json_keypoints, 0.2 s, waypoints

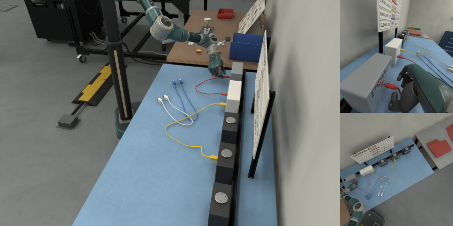R 491 -533 45, 40 -32 -86, -48 -87 10, 19, tips 16 22 106, 17 70 107, 6 43 72, -10 40 63, -21 40 56. Base. Camera -47 -1758 845, 14 77 -63, 98 -20 -3
{"arm": {"points": [442.6, -494.1, 147.9, 500.2, -515.5, 43.0, 481.5, -549.8, 47.1], "thumb": [16.4, 22.0, 106.0], "index": [17.0, 69.7, 107.1], "middle": [6.2, 43.0, 72.1], "ring": [-9.7, 40.4, 62.9], "little": [-21.4, 39.9, 55.6]}, "base": [0.0, 0.0, 0.000]}

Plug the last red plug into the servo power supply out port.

{"arm": {"points": [434.0, -493.0, 151.8, 491.3, -511.6, 46.5, 474.2, -543.4, 49.0], "thumb": [17.0, 25.5, 106.4], "index": [16.9, 69.3, 107.1], "middle": [6.2, 43.3, 73.4], "ring": [-9.7, 40.3, 65.4], "little": [-21.6, 39.8, 59.1]}}
